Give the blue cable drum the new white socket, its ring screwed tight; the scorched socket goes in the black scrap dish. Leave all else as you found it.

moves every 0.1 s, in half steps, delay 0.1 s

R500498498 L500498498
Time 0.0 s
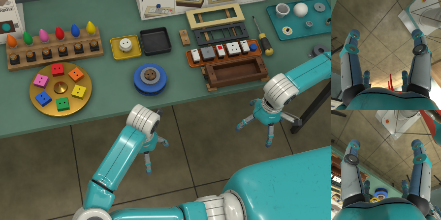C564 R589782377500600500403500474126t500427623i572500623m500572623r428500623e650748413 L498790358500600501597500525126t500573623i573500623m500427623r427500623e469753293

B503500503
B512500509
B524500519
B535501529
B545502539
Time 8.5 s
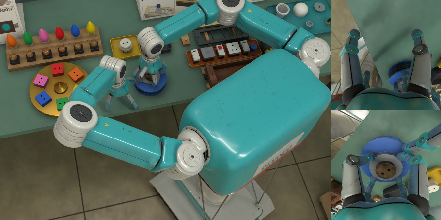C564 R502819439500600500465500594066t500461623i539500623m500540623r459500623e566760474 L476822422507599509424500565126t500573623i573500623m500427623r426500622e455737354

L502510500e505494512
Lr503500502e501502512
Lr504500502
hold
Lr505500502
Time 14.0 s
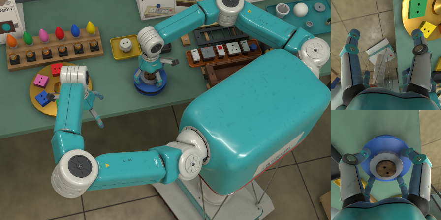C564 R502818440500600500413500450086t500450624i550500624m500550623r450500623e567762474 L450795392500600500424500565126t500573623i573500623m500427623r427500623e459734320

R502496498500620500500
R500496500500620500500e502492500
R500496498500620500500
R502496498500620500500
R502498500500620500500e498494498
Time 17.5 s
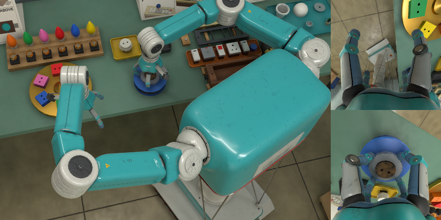C564 R502818440500600500400500502066t500460622i539500623m500539622r460500623e566761474 L450795392500600500424500565126t500573623i573500623m500427623r427500623e459735320

R500500502500382500500
R500500500500382500500e500498500
R498498500500380498500
R498498500500380498500
R498500500500380500500
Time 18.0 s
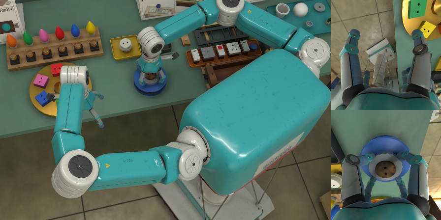C564 R502818440500600500464500407066t500460622i539500623m500539622r460500622e567762474 L450795392500600500424500565126t500573623i573500623m500427623r427500623e459735320

R498500500500382500500
R498498500500382500500e500500500
R498500500500380500500
R498500500500380500500
R498498498500380498500
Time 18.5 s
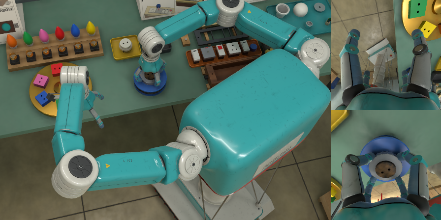C564 R502818440500600500559500419066t500461622i539500623m500540622r460500622e567763475 L450795392500600500424500565126t500573623i573500623m500427623r427500623e459735320

R498500498500380498500e500496496
R498500498500380500500
R500500498500380500500
R500498498500388500500
R500500498500430500500
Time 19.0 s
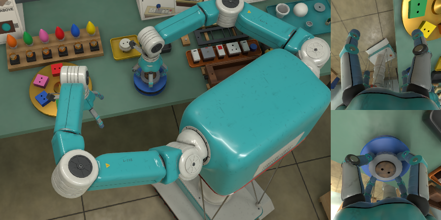C564 R502818440500600500599500516066t500461622i539500623m500540622r460500622e567763474 L450795392500600500424500565126t500573623i573500623m500427623r427500623e459734320

R500500498500474500500
hold
hold
R500496498t500527491i463499485m499463485r538499485
R500494498500504500500t500509498i486500497m500486497r514500497
Rt500499500i501500500m500501500r499500500
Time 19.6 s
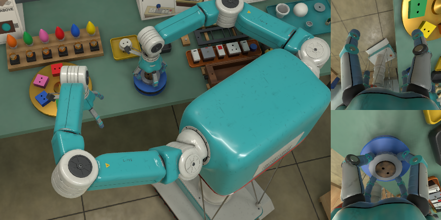C564 R502818440500600500593500537066t500460622i539500623m500540622r460500623e567764474 L450795392500600500424500565126t500573623i573500623m500427623r427500623e459734320

R500494498500504500500t500498500i502500500m500502500r498500500
R500494498500510500500t500497500i503500500m500502500r498500500
R500494498500522500500t500496500i503500500m500503500r497500500
R502494500502558500500t500492500i509500500m500508500r492500500
R502496500502596500500i507500500r494500500e500492500
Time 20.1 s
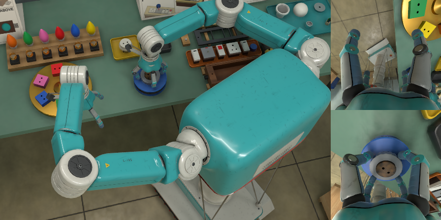C564 R502817440500600500597500523075t500456622i543500623m500544623r456500623e567764474 L450795392500600500424500565126t500573623i573500623m500427623r427500623e459734320

R500496500500616502500m500505500
R500496500500620502500
R502498498500620500500e498498498
R502498498500618500500
R500496498502618500500
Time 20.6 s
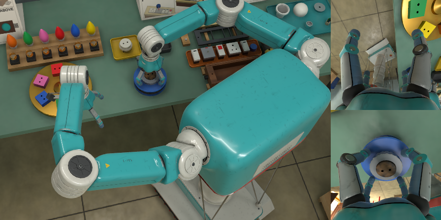C564 R502817440500600500567500425087t500450622i549500623m500550623r451500623e567763474 L450795392500600500424500565126t500573623i573500623m500427623r427500623e459735320

R502496500500618500500e500492500
R502496500500618500500
R502496500500620500500
R500498498500620500500
R500496498502618500500e498494496
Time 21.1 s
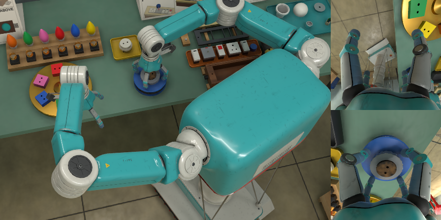C564 R502817440500600500453500412087t500450622i549500623m500550623r451500623e567762474 L450795392500600500424500565126t500573623i573500623m500427623r427500623e459734320

R502496498502618500500
R502496498500618502500
R500498500500618502500e502494502
R500496500500620500500
R500496500500620500500
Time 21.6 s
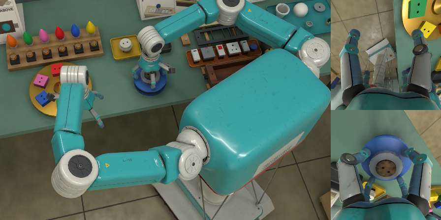C564 R502817440500600500400500502087t500450622i549500623m500550623r451500623e567760474 L450795392500600500424500565126t500573623i573500623m500427623r427500623e459734320

R502496498500618500500e502490500
R502496498500618500500
R502496498502618500500
R502498500502618500500
R500496500500618502500e500490500
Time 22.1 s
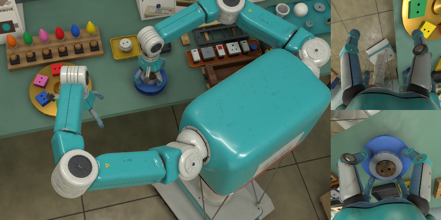C564 R502818440501600500456500590087t500450622i549500623m500550623r451500623e567759474 L450795392500600500424500565126t500573623i573500623m500427623r427500623e459734320

R500496500500620502500
R500496498500620500500
R502496500500620500500
R502496500502610500500e500490498
R502496500502570500500
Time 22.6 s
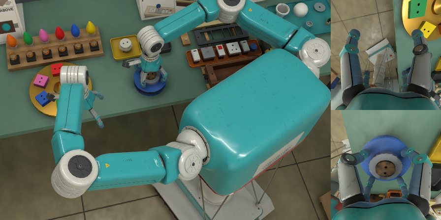C564 R502817440500600500552500586087t500450622i549500623m500550623r451500623e567757474 L450795392500600500424500565126t500573623i573500623m500427623r427500623e459734320

R500496498500526502500
hold
R502496500500500500500
Rt500505500i495500500m500495500r505500500
R500496498500498500500t500506500m500494500
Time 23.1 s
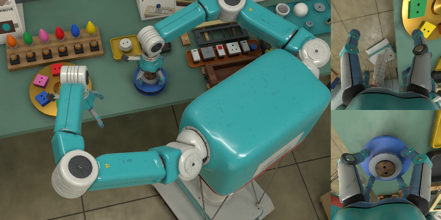C564 R502817440500600500569500573085t500451622i549500623m500549623r451500623e567756474 L450795392500600500424500565126t500573623i573500623m500427623r427500623e459735320

R500498498i495500500r506500500
R500498498500498500500t500505500i495500500m500495500r505500500
Rt500505500i495500500m500495500r505500500
R502496500500498500500i495500500m500495500r505500500
R502496500500496500500t500504500i495500500m500500501r500500501
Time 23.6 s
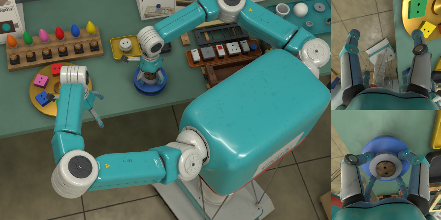C564 R502818440500600500567500574071t500458623i542500623m500543623r457500623e567756473 L450795392500600500424500565126t500573623i573500623m500427623r427500623e459735320

R502496500500492500500t500506500i491500499m500491499r509500499
R502496500500480500500t500519495i473500492m500472492r529500492
R502498500500442500500t500531489i458500481m500456480r545500480
R500498500500402500500t500535486i454500476m500453477r547500476e500504500
R500498500500384500500m500454477
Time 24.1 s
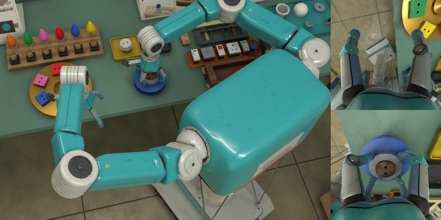C564 R502818440500600500541500591066t500460622i539500623m500540622r460500623e567757474 L450795392500600500424500565126t500573623i573500623m500427623r427500623e459735320

R502500500500382500500
R502500500500382500500
R500500500500380500500e502506502
R500500500500380500500
R500500500500382500500
